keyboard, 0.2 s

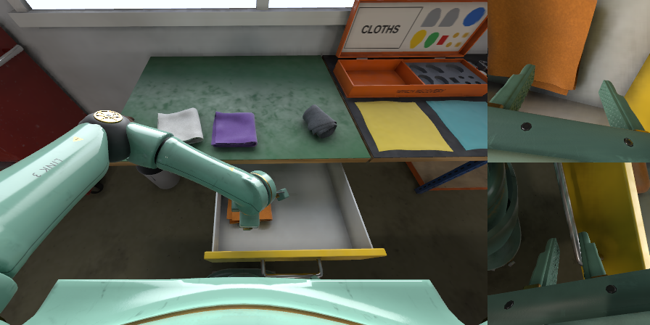R 184 554 -25, -45 71 55, 1 -61 79, 26. L 8 543 166, -6 99 11, -1 11 -99, 81. Base. Head 0 57. Camera 1279, 0 84 54, 100 0 0

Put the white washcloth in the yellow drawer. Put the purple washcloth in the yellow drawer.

R> r3 L> a1 r4 s1
